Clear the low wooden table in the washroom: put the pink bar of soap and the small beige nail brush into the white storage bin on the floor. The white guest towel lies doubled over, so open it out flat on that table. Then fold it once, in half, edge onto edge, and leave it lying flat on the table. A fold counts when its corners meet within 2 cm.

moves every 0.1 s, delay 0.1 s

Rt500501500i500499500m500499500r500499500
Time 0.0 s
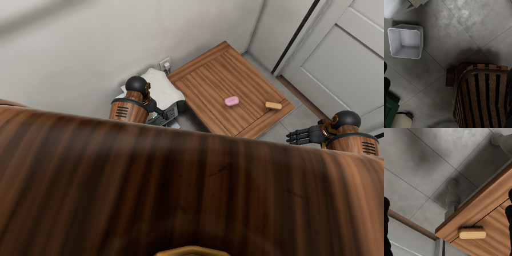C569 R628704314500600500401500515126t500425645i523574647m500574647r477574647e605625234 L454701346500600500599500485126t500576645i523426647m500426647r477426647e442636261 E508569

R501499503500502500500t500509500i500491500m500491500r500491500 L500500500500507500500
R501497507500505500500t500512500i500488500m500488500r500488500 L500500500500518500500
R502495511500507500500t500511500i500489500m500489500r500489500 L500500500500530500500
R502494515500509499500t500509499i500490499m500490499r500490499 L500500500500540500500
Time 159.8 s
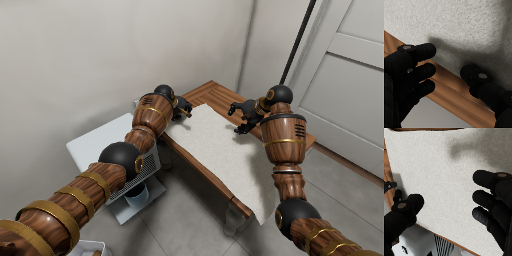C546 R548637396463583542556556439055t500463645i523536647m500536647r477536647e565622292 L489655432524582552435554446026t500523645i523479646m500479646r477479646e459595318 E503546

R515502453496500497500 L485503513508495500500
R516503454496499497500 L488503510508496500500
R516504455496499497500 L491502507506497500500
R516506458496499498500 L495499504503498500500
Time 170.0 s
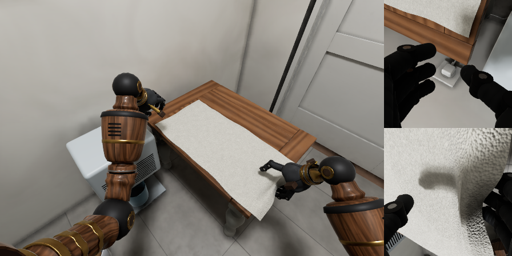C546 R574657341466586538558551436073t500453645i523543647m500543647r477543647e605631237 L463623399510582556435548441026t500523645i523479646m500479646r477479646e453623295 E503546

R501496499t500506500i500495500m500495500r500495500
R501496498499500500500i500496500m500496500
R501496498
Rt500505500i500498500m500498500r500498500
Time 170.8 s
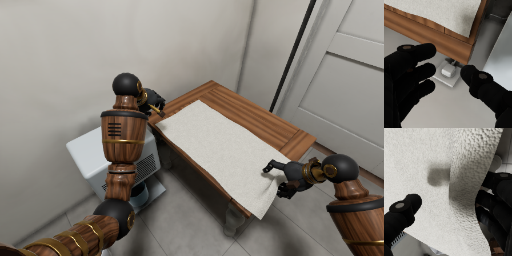C546 R575654340467587537559550436054t500463645i523535647m500534647r477534647e607630238 L463623399510582556435548441026t500523645i523479646m500479646r477479646e453623295 E503546

Rt500499500i500500501m500500501r500500501
Rt500502500i500497500m500498500r500498500
Rt500503500m500498500r500498500
R500501500t500503501i500496500m500496500r500496500
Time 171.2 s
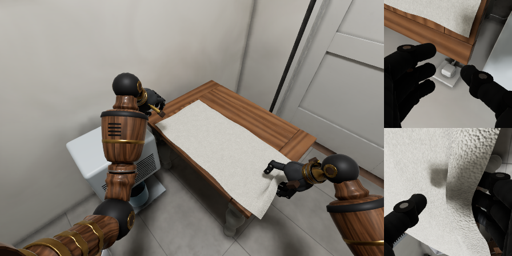C546 R575655340466587537558550436047t500467644i523532647m500532647r477532647e607630238 L463623399510582556435548441026t500523645i523479646m500479646r477479646e453623295 E503546

Rt500506499m500496499r500496499
Rt500501500m500498500r500498500
Rt500507498i500497499m500496499r500496499
Rt500501500i500497500m500497500r500497500
R500500500t500504500m500498500r500498500
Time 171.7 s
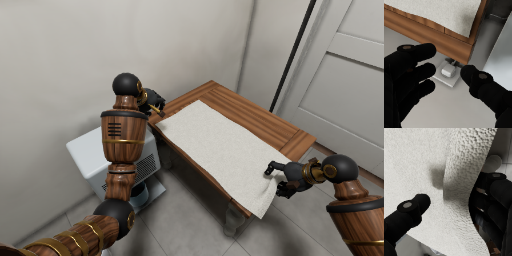C546 R575655340467587537558550436039t500472644i523528647m500528646r477528646e607630237 L463623399510582556435548441026t500523645i523479646m500479646r477479646e453623295 E503546

Rt500499501
Rt500505500i500498500m500498500r500498500
Rt500501500i500497500
R500500500t500504499
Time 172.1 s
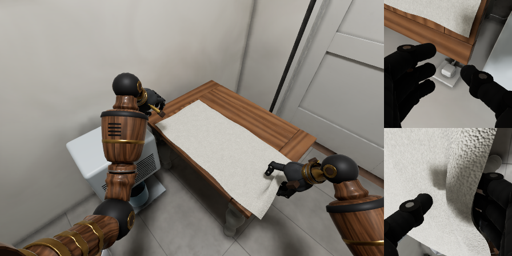C546 R575655340467587537558550436032t500475644i523525646m500525646r477525646e607630237 L463623399510582556435548441026t500523645i523479646m500479646r477479646e453623295 E503546

Rt500511497i500493499m500494499r500494499
Rt500501500i500499500m500500501r500500501
R500500499t500506499i500496499m500497500r500497500
R500501499t500498501i500500501m500501500r500501500
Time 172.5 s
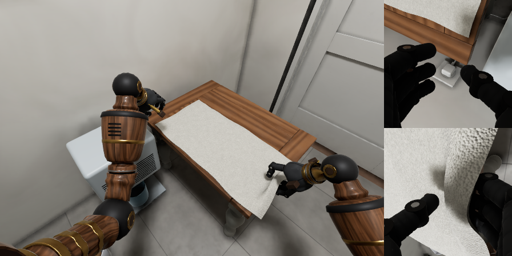C546 R575655340466587537558550436024t500481643i523521646m500522646r477522646e607630237 L463623399510582556435548441026t500523645i523479646m500479646r477479646e453623295 E503546

R500501499t500506499i500496499m500496499r500496499
R501500499t500499502i500498501m500498501r500498501
R501500499t500502500i500498500m500498500r500498500
R501501499t500511496i500493498m500493498r500493498
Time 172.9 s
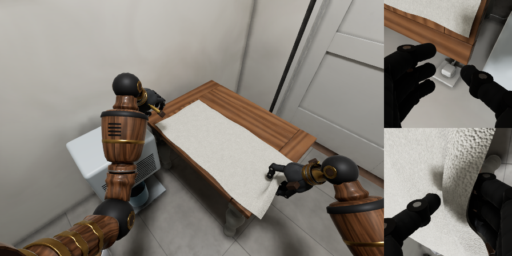C546 R575656339467587537558550436020t500483643i523519646m500520646r477520646e607630237 L463623399510582556435548441026t500523645i523479646m500479646r477479646e453623295 E503546

R501501499t500503501i500495500m500495500r500495500
R501500498m500497501
R501500498t500499502i500498501m500498501r500498501
R501501499t500501502i500496501m500496501r500496501
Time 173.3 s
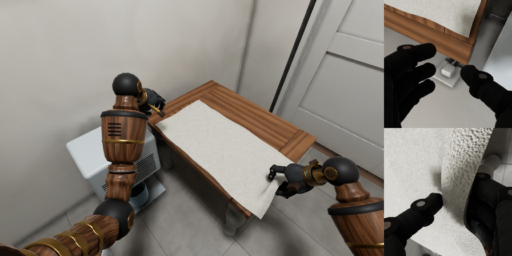C546 R575656339467587537558550436012t500486644i523514646m500516646r477516646e608629236 L463623399510582556435548441026t500523645i523479646m500479646r477479646e453623295 E503546

R501501499t500504500i500496500m500495500r500496500
R501501498i500495500m500495500r500495500
Rt500505500i500495500m500494500r500495500
R501500499t500504500i500495500m500495500r500495500
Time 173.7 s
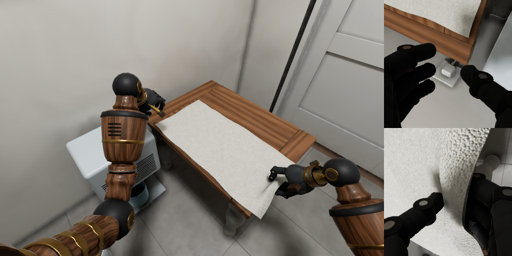C546 R576657338467587537558550436005t500489645i523509647m500511647r477511647e609629235 L463623399510582556435548441026t500523645i523479646m500479646r477479646e453623295 E503546

Rt500504500i500495500m500494500r500495500
Rt500506500i500495500m500493499r500495500
Ri500495500m500492499r500495500
Rt500502499i500495500m500497499r500494500
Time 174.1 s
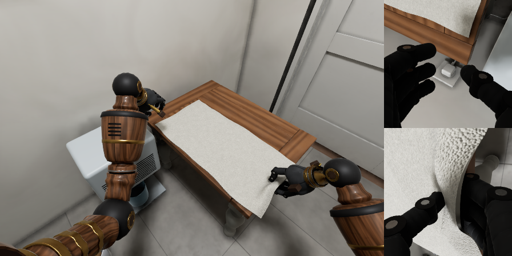C546 R576657338467587537558550436003t500489646i523505647m500510648r477506647e609629235 L463623399510582556435548441026t500523645i523479646m500479646r477479646e453623295 E503546

Rt500506497i500498499m500493497r500498499
Rt500519491i500491496m500486494r500492496
Rt500530483i500486492m500480491r500487493
Rt500535478i500484491m500477489r500484492
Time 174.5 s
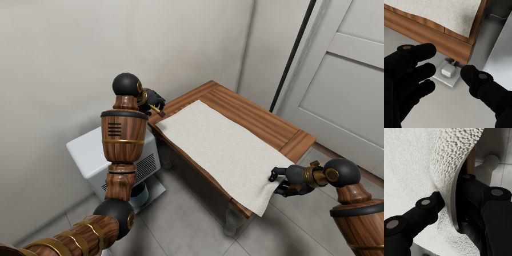C546 R576657338467587537558550436003t500490646i523502647m500510648r477503646e609629235 L463623399510582556435548441026t500523645i523479646m500479646r477479646e453623295 E503546

Rr500487493
hold
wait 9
R500500500 L500499500
L500497500
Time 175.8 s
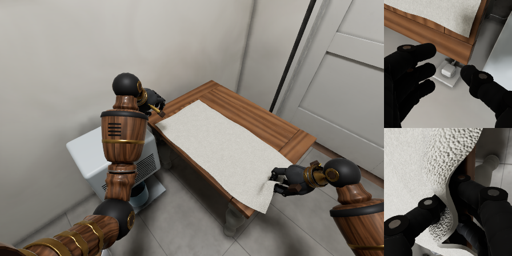C546 R576657338466587537558550436002t500493646i523496644m500512649r477497644e609629235 L463623399510582556435548441026t500523645i523479646m500479646r477479646e453623295 E503546

R500500500e496496498 L500493500e501493500
R500500500e494492497 L500489500e501488499
Re492490496 L500486500e501486499
Re492489496 L500485500e501485499
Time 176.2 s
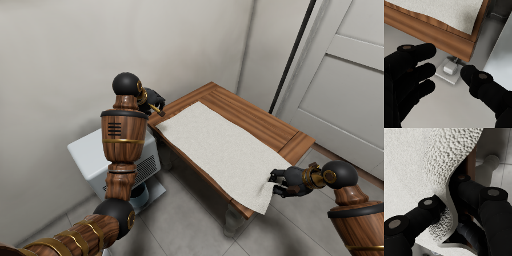C546 R576660338466587537558550436002t500493646i523496644m500512649r477497644e608630235 L463623399510582556435548441026t500523645i523479646m500479646r477479646e454624295 E503546

Re491487496 L500482500e501482500
Re490486496 L500480499e501481500
Re490485496 L500480499e501480500
Re490485496 L500481500e501480500
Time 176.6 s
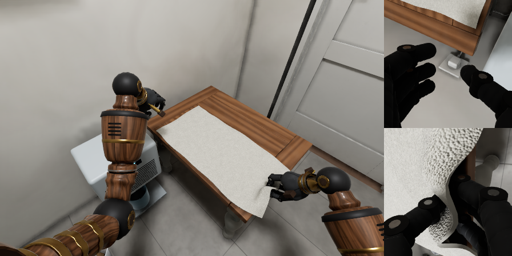C546 R576668338466587537558550436002t500493646i523496644m500512649r477497644e604633233 L463622399510582556435548441026t500523645i523479646m500479646r477479646e454624295 E503546

Re491486497 L500482500e501481500
Re492487498 L500483500e501483500
Re493488498 L500485500e501485500
R500499500e495490499 L500488500e501488500
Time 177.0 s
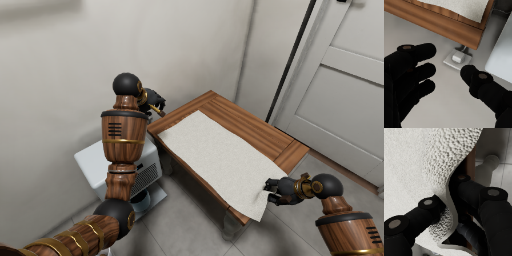C546 R576676338466587537558550436002t500493646i523496644m500512649r477497644e600634232 L463623399510582556435548441026t500523645i523479646m500479646r477479646e454623295 E503546

Re497493499 L500491500e501492500
L500495500e501496500
hold
hold
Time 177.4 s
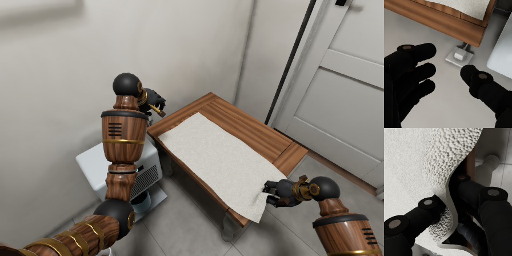C546 R576679338466587537558550436002t500493646i523496644m500512649r477497644e598634231 L463623399510582556435548441026t500523645i523479646m500479646r477479646e454623295 E503546

R499491501498500498500
R498484502495500496500
R497481504494500494500
R496482505493500493500 L499499500
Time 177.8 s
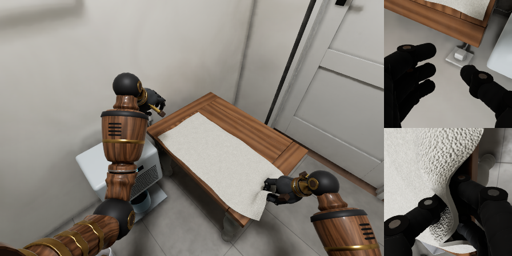C546 R576675339470590533560544434002t500493646i523496644m500512649r477497644e597635234 L463623399510582556435548441026t500523645i523479646m500479646r477479646e454623295 E503546

R494485507492500493500
R493488508491500493500
R490491511491500492500
R487492514490500491500
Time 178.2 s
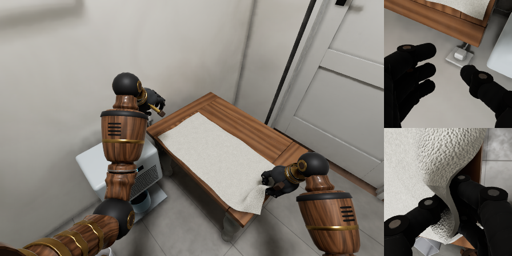C546 R573669342480596522564530429002t500493646i523496644m500512649r477497644e588638245 L463623399510582556435548441026t500523645i523479646m500479646r477479646e453623295 E503546

R482494519490500491500
R479496523491500491500
R477498525491500491500
R476499525492500492500
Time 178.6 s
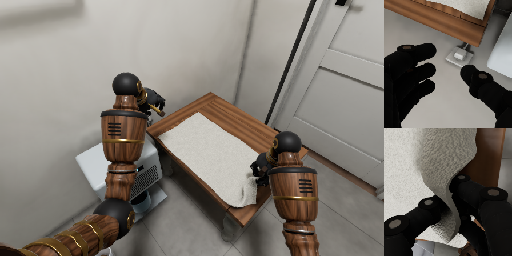C546 R567668349491599509567513427002t500493646i523496643m500512649r477497644e568638263 L463623399510582556435548441026t500523645i523479646m500479646r477479646e453623295 E503546

R476500525492500492500
R476501526492500492500
R476501526492500492500
R477502526492500492500
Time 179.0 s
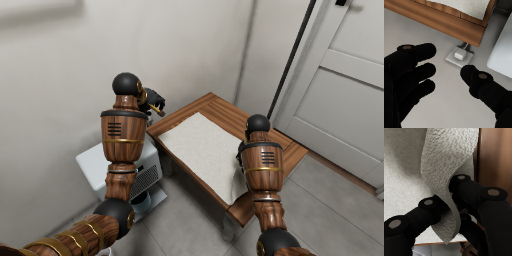C546 R555668362504600494567493426002t500493645i523496643m500512649r477497644e552630279 L463623399510582556435548441026t500523645i523479646m500479646r477479646e453623295 E503546

R477503525493500493500
R478504524494500493500
R478504523495500495500
R478504523
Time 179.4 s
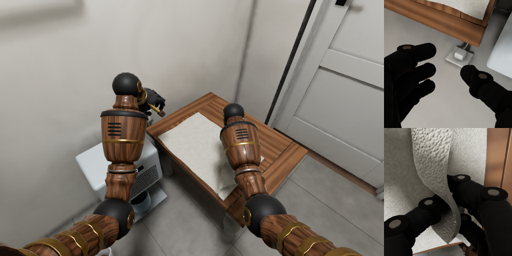C546 R546670372515597483565477428002t500493645i523496643m500512649r477497644e545617295 L463623399510582556435548441026t500523645i523479646m500479646r477479646e453623295 E503546

R479505522503500502500
R480505522507500506500
R483504519507500507500
R486503515506500506500
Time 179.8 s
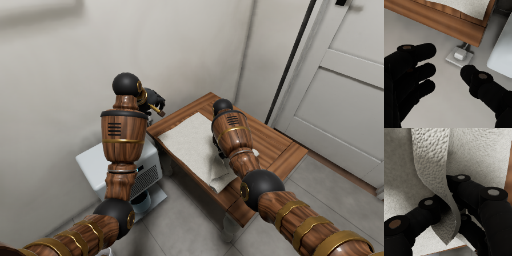C546 R536672382511599487566483427002t500493645i523496643m500512649r477497644e543606305 L463623399510582556435548441026t500523645i523479646m500479646r477479646e453623295 E503546

R491502509504500504500
hold
hold
R500500500501500500500
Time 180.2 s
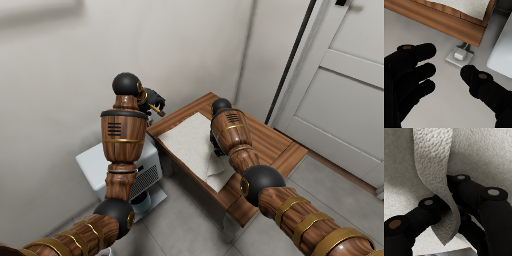C546 R533673385507599492567489426002t500493645i523496643m500512649r477497644e543603306 L463623399510582556435548441026t500523645i523479646m500479646r477479646e453623295 E503546

hold
hold
hold
R500499499
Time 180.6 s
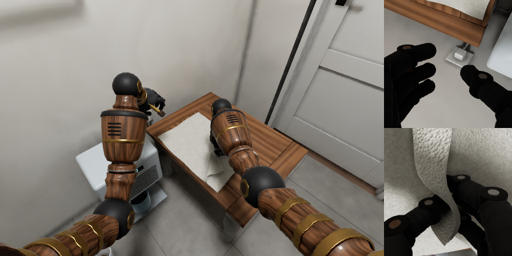C546 R533673386507599492567490426002t500493645i523496643m500512649r477497644e543604306 L463623399510582556435548441026t500523645i523479646m500479646r477479646e453623295 E503546

hold
hold
R501500499
R505500495502500502500
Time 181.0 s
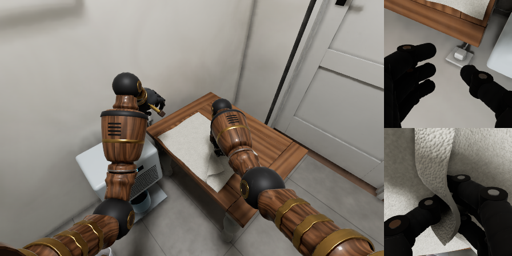C546 R533673385507599492567490426002t500493645i523496643m500512649r477497644e542604306 L463623399510582556435548441026t500523645i523479646m500479646r477479646e453623295 E503546

R509500490505500504500
R513500486507500506500
R517500482508500508500
R520501478509500509500
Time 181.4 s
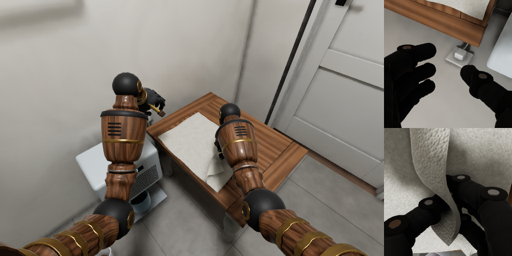C546 R537672381500600501567501426002t500493645i523495643m500512649r477497644e544615297 L463623399510582556435548441026t500523645i523479646m500479646r477479646e453623295 E503546

R522501475510500509500
R524499474510500509500
R525499474509499509500
R524500475509500508500
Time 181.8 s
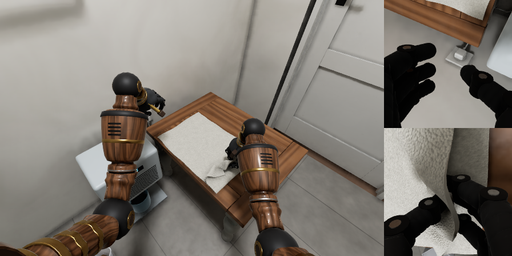C546 R546673372488598514566518427002t500493645i523495643m500512649r477497644e551630279 L463623399510582556435548441026t500523645i523479646m500479646r477479646e453623295 E503546

R524500475508500508500
R523500474508500508500
R523501474507500507500
R523502475506500506500
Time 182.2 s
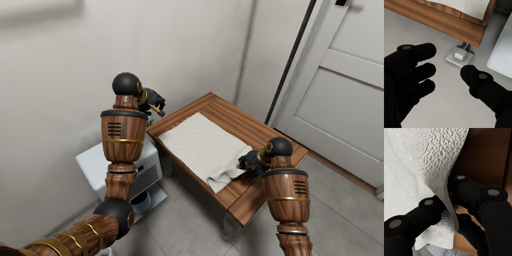C546 R556672361476593527563536431002t500493645i523496643m500512649r477497644e565638262 L463623399510582556435548441026t500523645i523479646m500479646r477479646e453623295 E503546

R523502476505500505500
R523503475505500505500
R522504475505499505500
R522507476503499503500
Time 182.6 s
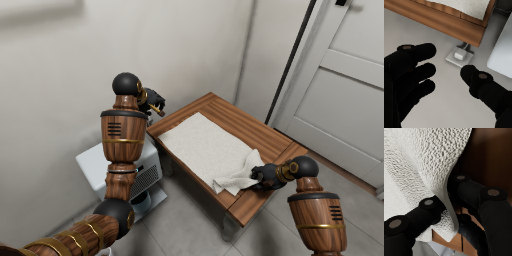C546 R567674348468588535559547435002t500493645i523496643m500513649r477497644e582639246 L463623399510582556435548441026t500523645i523479646m500479646r477479646e453623295 E503546

R521509477
R518509480
R514508485
R508505491
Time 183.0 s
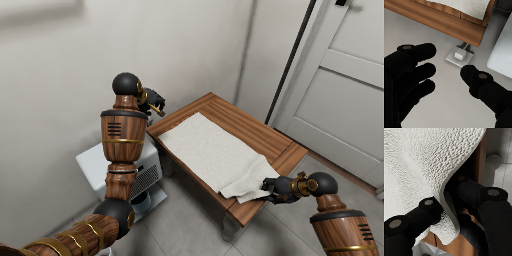C546 R575677339467587536559549436002t500493645i523496643m500513649r477497644e597635234 L462623399510582556435548441026t500523645i523479646m500479646r477479646e453623295 E503546

R503502496
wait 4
Rt500530480i500491495r500491495
Rt500521487i500498498m500481492r500498498
Rt500504496i500510502m500493496r500509502
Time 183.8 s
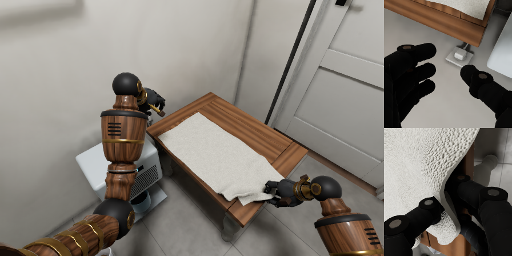C546 R577678338467587536559549436002t500493645i523496643m500513649r477497644e599634231 L463623399510582556435548441026t500523645i523479646m500479646r477479646e453623295 E503546

Rt500492499i500518503m500501497r500516503
Rt500490500i500518503m500501497r500516502
Rt500489501i500515502r500513502
Rt500493501i500506501r500505501
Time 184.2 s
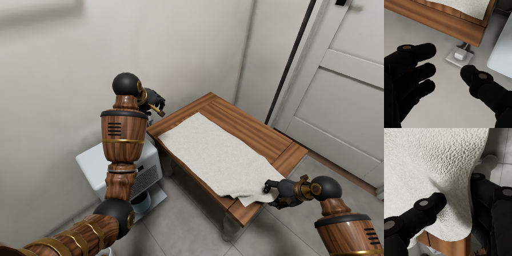C546 R577678338467587536559549436008t500488644i523512646m500513646r477512646e599634231 L463623399510582556435548441026t500523645i523479646m500479646r477479646e453623295 E503546

Rt500498500i500501500r500501500
R501500499t500495500i500503500m500505501r500504500
R502501497t500496500
R504503496t500495500i500504500m500505500r500505500
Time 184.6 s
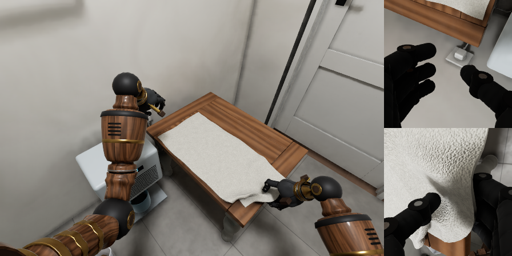C546 R577678338467587536559549436014t500483645i523516647m500515646r477515647e600634231 L463623399510582556435548441026t500523645i523479646m500479646r477479646e453623295 E503546

R505503494t500493500i500507500m500507500r500507500
R507501492t500496500i500504500m500505500r500504500
R509498490t500489500i500511500m500511500r500510500
R510495488
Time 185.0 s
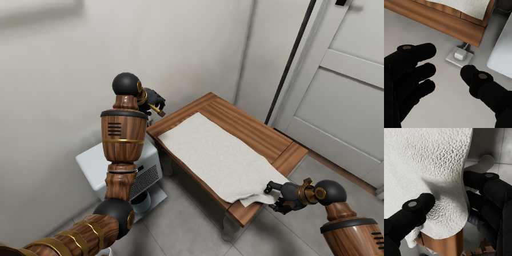C546 R579679335467587536559549436029t500476645i523522647m500522647r477523647e603632228 L463623399510582556435548441026t500523645i523479646m500479646r477479646e453623295 E503546

R505486488
R498477490500500501500
R485474492497498503500
R473475495494496506500
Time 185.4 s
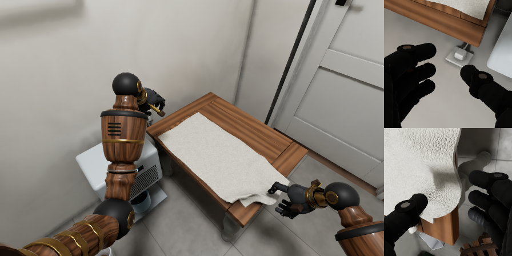C546 R580672330466587536559549436044t500468645i523530647m500530647r477530647e611627224 L462623399510582556435548441026t500523645i523479646m500479646r477479646e453623295 E503546

R464479498493495507500
R459484500493494507500
R456493503494495506500
R457501507495496504500
